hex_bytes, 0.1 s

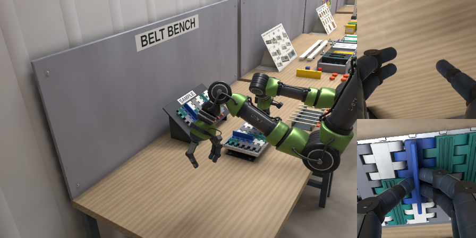R 341 735 1351, -1 100 -1, -58 -1 -81, 2, tips 0 -9 146, 12 10 147, -12 10 147. L 38 619 916, 0 100 1, -87 0 -50, 50, tips 0 34 146, 12 -33 147, -12 -33 147. Base. Camera 1641, -4 45 89, 100 8 0

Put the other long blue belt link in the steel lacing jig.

800800800800800800F118007EA8048008148048008148048008008008008008009A5800800800800800800800800800800800800
